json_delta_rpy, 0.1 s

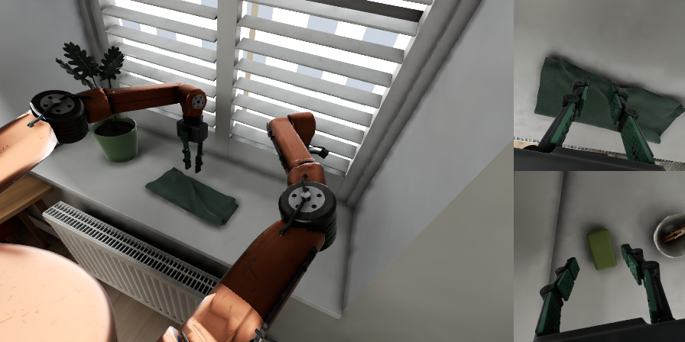R 929 -293 84, 9 -15 -98, -88 -47 0, 75. L 846 103 75, -11 -3 -99, -1 -100 4, 33. Camera 248 -325 693, 73 21 -65, 38 -92 13

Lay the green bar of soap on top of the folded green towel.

{"right": {"position": {"x": 0.2, "y": -0.9, "z": -12.1}}}
